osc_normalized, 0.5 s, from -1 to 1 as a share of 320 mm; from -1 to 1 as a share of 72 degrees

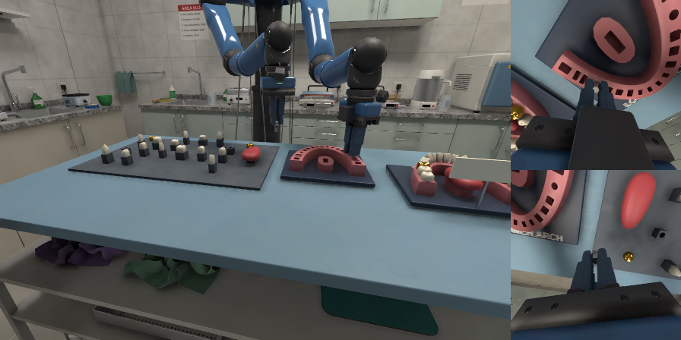R 525 146 1016, 0 0 -100, 37 -93 0, 11. L 608 361 962, 0 0 -100, -84 -54 0, 11. Base. Camera 1248 248 1151, -90 -21 -38, -23 97 0

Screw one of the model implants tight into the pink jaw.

[0.000, 0.000, 0.000, 0.000, 0.000, 0.000, 1.00, 0.000, 0.000, -0.001, -0.001, -0.001, -0.706, 0.99, 0.000, 0.000, 0.000]
